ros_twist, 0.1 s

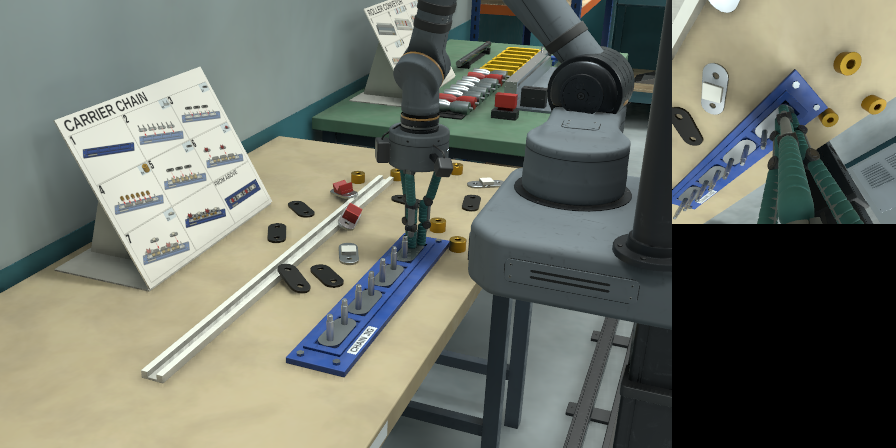R 340 -178 879, 1 0 -100, -2 -100 0, 9. Base. Camera -92 1107 1471, 38 -84 -39, -91 -41 0

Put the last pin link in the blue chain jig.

twist: {linear: {x: -0.001, y: 0.004, z: 0.000}, angular: {x: 0.00, y: 0.00, z: 0.00}}
gripper: {position: 0.049}
cmd_vel: {linear: {x: 0.000, y: 0.000}, angular: {z: 0.00}}
